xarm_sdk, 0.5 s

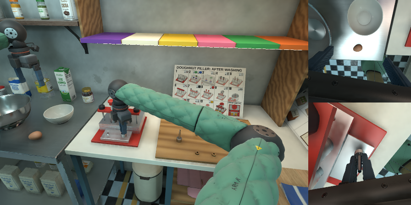R 723 38 64, 0 0 -100, -62 -79 0, 12. L 674 459 270, 0 0 -100, 0 -100 0, 110. Base. Camera 202 -290 551, 83 28 -49, 32 -95 1
right.set_servo_cartesian([723.0, 37.5, 64.4, 179.9, 0.1, -38.2])
right.set_gripper_position(93)
left.set_servo_cartesian([673.9, 458.5, 270.1, -180.0, 0.1, 0.0])
left.set_gripper_position(850)
base.move(0.0, 0.0, 0.0)

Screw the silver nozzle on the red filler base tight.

right.set_servo_cartesian([723.0, 36.6, 63.0, 179.9, 0.1, 19.5])
right.set_gripper_position(130)
left.set_servo_cartesian([674.0, 458.3, 270.1, -180.0, 0.1, 0.0])
